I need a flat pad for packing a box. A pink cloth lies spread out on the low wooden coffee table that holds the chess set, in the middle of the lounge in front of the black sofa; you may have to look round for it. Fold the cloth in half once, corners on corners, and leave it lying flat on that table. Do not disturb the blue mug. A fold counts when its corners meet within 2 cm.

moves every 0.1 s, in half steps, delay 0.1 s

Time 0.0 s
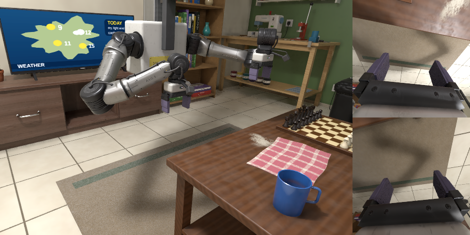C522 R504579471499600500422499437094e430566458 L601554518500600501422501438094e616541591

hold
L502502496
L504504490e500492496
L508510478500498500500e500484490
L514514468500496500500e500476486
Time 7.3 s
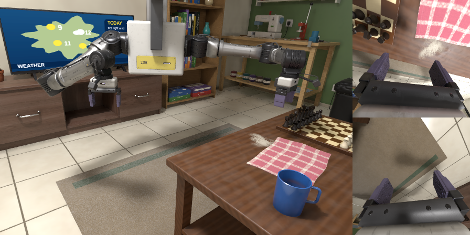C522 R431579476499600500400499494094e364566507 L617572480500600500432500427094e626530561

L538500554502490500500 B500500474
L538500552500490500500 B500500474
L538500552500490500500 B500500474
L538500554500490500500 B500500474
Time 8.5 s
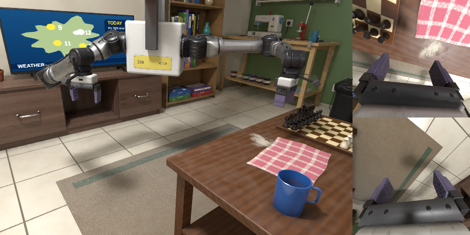C522 R407579488499600500401499517094e349566535 L617572480500600500432500427094e625520561

L534500548500490500500e500490548 B500500476
L534500548500490500500e500492550 B500500476
L534498548500490500500e498484548 B500500477
L534500546502492500500e498486544 B500500477
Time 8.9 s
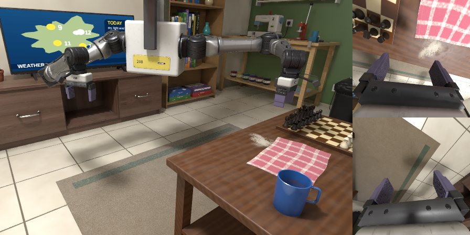C522 R400579494499600500403499523094e346566544 L617572480500600500432500426094e623518561

L534500546502492500500 B500500478
L532500544500490500500 B500500478
L530500544500490500500 B500500478
L530500544500492500500 B500500478
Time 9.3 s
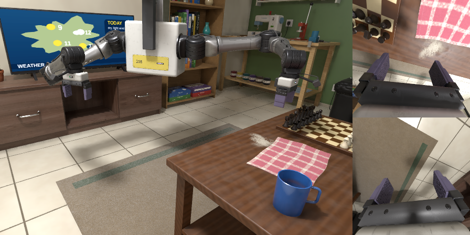C522 R394579499499600500405499530094e343566552 L617572480500600501432501426094e621515561

L530500542500492500500 B500500479
L530500540500492500500 B500500480
L528500538500492500500 B500500481
L526500538500492500500 B500500481
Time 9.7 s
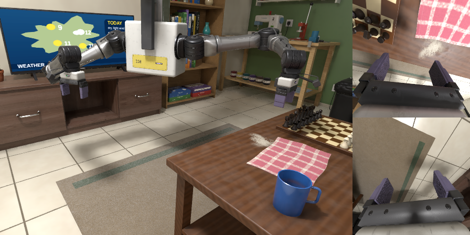C522 R388579504499600500407499536094e341566561 L617572480500600501432500426094e619512560

L526500538500492500500 B500500482
L526500536500494500500e496496536 B500500482
L526500536500494500500e496498534 B500500483
L524498534500494500500e498502530 B500500483
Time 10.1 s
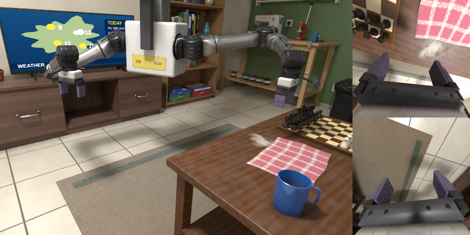C522 R384579509499600501409499540094e340566568 L617572480500600500432500427094e617510560

L522498532500494500500e498500528 B500500484
L522500530500494500500e496494528 B500500485
L522502530500494500500e496496524 B500500486
L522500528500494500500 B500500486
